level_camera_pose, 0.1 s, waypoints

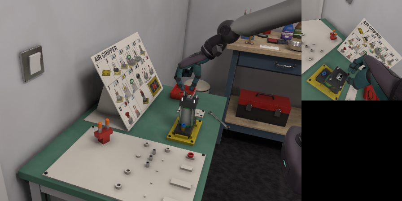R 157 420 945, 2 100 0, -97 2 24, 15, tips 15 32 124, 24 62 125, 6 62 125, -10 40 66, -21 39 60. Base. Camera 588, 3 46 89, 100 -6 0
R539605486502600500403502524015t500500500i500500500m500500500r500500500l500500500 B500500500

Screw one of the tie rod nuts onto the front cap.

R539608487500600500405500468015m500501500l500501500 B500500499
